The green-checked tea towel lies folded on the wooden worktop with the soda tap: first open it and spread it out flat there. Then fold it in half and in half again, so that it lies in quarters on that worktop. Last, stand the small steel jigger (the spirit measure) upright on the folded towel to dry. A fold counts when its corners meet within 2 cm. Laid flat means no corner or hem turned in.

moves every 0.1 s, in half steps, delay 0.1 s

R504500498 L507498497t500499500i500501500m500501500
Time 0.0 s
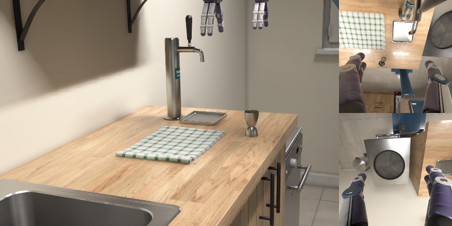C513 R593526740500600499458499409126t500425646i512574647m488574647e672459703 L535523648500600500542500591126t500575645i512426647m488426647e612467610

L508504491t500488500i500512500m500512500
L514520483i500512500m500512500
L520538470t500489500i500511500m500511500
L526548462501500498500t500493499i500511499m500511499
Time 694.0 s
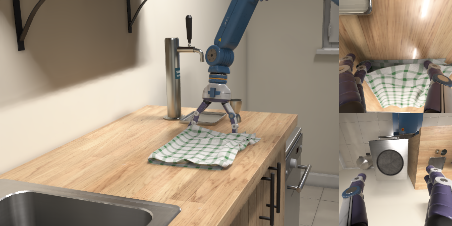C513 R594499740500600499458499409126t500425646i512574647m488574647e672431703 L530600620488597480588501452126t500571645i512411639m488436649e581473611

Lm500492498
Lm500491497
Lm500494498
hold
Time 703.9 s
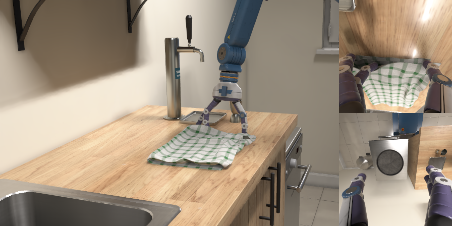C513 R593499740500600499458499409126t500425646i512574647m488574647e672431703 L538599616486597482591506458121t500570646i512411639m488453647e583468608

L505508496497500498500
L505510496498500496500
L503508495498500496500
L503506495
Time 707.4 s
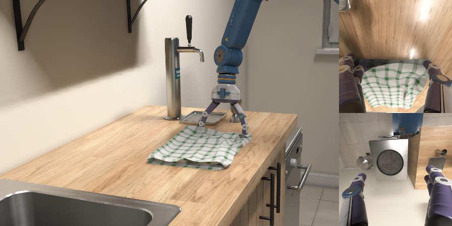C513 R593499740500600499458499409126t500425646i512574647m488574647e672431703 L538600617490597480591501458126t500571645i512411639m488427647e582470610

L505486496
L507476497501500503500
L509466497501502503500
L514464493502504501500
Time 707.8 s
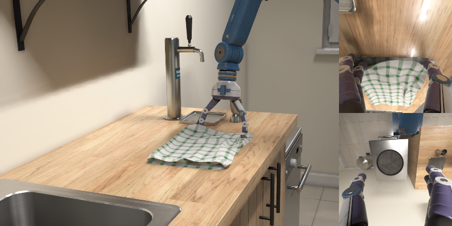C513 R593499740500600499458499409126t500425646i512574647m488574647e672431703 L538597617489598481591502458126t500570646i512411639m488427647e583468609

L528470480502510497500
L541478467504516493500
L553486456507524490500
L557492454506526487500
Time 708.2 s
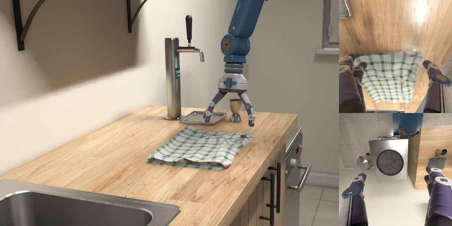C513 R593499740500600499458499409126t500425646i512574647m488574647e672431703 L544591614490598485586501450126t500570646i512411639m488427647e586461603

L553494456505522489500
L545494463503518492500
L530498474501510496500
hold
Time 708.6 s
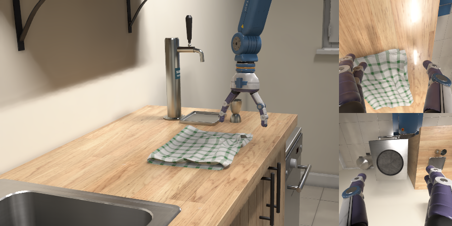C513 R593499740500600499458499409126t500425646i512574647m488574647e672431703 L553590607495599491577498436126t500570646i512411639m488427647e586458589

L508500491
hold
L506498487500502500500
L498496470501514498500
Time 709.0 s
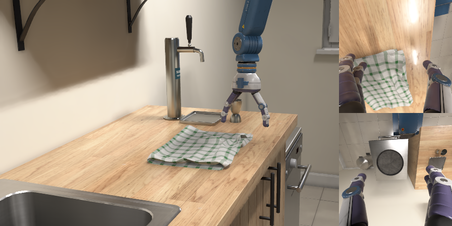C513 R593499740500600499458499409126t500425646i512574647m488574647e672431703 L554590607496599490577497436126t500570646i512411639m488427647e586458588

L491494448501526498500
L483490428502538497500
L479486413503548495500
L478486408504552493500
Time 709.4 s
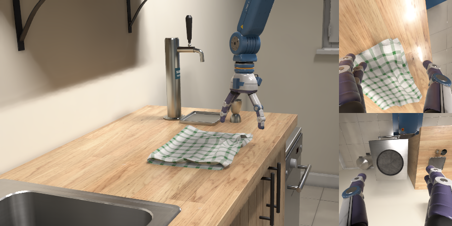C513 R593499740500600499458499409126t500425646i512574647m488574647e672431703 L550589598496600494561498421126t500570646i512411639m488427647e586460571

L478486408503552495500
L479484409502552494500
L482484408502552494500
L487488412502550494500
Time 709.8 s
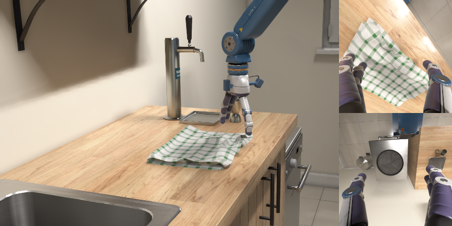C513 R593499740500600499458499409126t500425646i512574647m488574647e672431703 L543587581498600499526500404126t500570646i512411639m488427647e593472542

L492494415501548496500
L496498420499546497500
L501502423498544499500
L505504424498542499500
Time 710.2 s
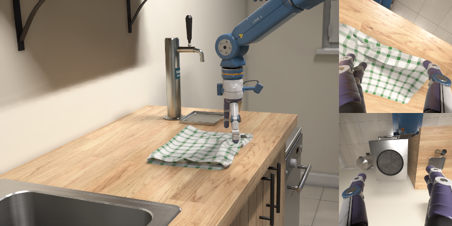C513 R593499740500600499458499409126t500425646i512574647m488574647e672431703 L538588567500600501491501400126t500570646i512411639m488427647e600485528

L507504425497540498500
L507504425498540499500
L508504423498542499500
L510502425498542499500
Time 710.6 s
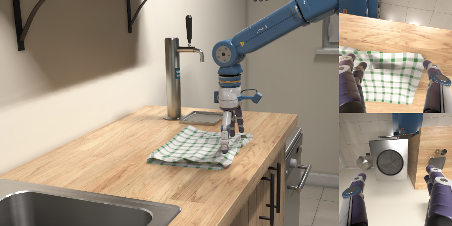C513 R593499740500600499458499409126t500425646i512574647m488574647e672431703 L535591554501600501462501408126t500570646i512411639m488427647e604494522

L510502427500542500500
L512502429500542500500
L512500429500540500500
L513498438500534500500
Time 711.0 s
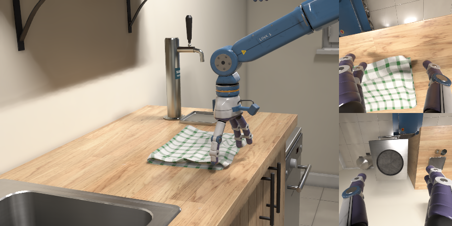C513 R593499740500600499458499409126t500425646i512574647m488574647e672431703 L532594541502600500435502424126t500570646i512411639m488427647e606499520

L514496451500528500500
L518492469500518500500
hold
hold
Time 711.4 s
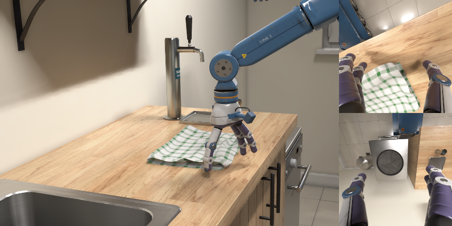C513 R593499740500600499458499409126t500425646i512574647m488574647e672431703 L530596534502600501423502436126t500570646i512411639m488427647e604498521

hold
hold
hold
L527486492
L529484493
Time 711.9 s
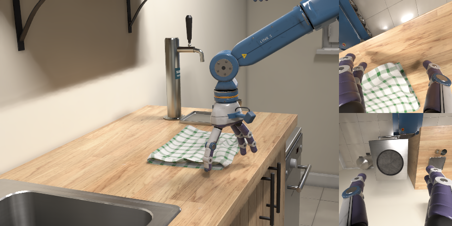C513 R593499740500600499458499409126t500425646i512574647m488574647e672431703 L530596534502600500423502436126t500570646i512411639m488427647e604498521

hold
hold
hold
L514484486499496502500
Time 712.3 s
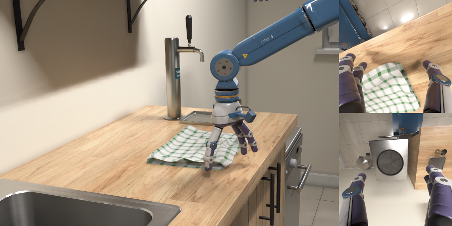C513 R593499740500600499458499409126t500425646i512574647m488574647e672431703 L531595534502600500423502436126t500570646i512411639m488427647e605499520

L502478479497494505500
L490474476496492507500
L483474474496490507500
L482478476496490507500
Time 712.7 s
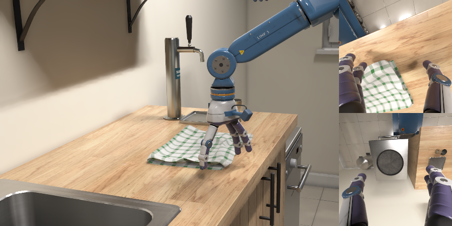C513 R593499740500600499458499409126t500425646i512574647m488574647e672431703 L526593531499600498427498432126t500570646i512411639m488427647e602496523

L488486478497494505500
L496496481498496503500
L504504483
L508506484
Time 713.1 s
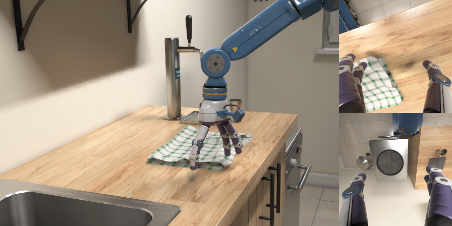C513 R593499740500600499458499409126t500425646i512574647m488574647e672431703 L520593528496600496429494429126t500570646i512411639m488427647e596491529

L509504487
L509502487
L509500490
L509498490
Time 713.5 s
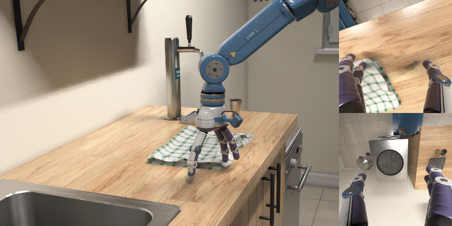C513 R593499740500600499458499409126t500425646i512574647m488574647e672431703 L519596525496600496429494429126t500570646i512411639m488427647e593492532

L509498490
L509498490
L511498491
L513498492
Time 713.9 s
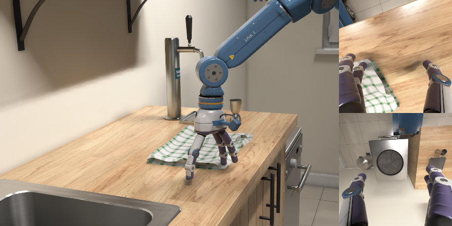C513 R593499740500600499458499409126t500425646i512574647m488574647e672431703 L517598524496600496429494429126t500570646i512411639m488427647e590492535

L513496495
hold
hold
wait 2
L513492495497498501500
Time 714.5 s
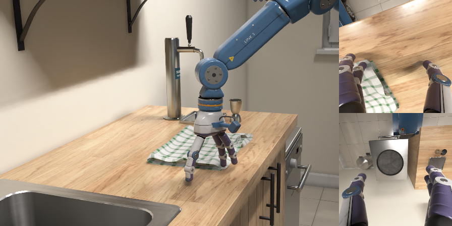C513 R593499740500600499458499409126t500425646i512574647m488574647e672431703 L517599524496600496429494429126t500570646i512411639m488427647e589493536

L511492495
Lm500501500
hold
hold
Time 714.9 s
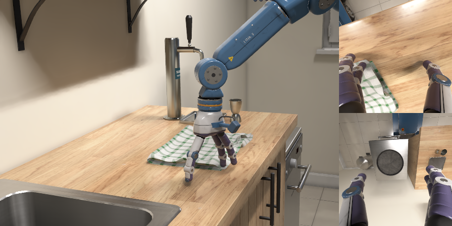C513 R593499740500600499458499409126t500425646i512574647m488574647e672431703 L517599524495600496430494429126t500570646i512411639m488426646e589493536

L513492492
L511492488
L511494491
hold
L515494496
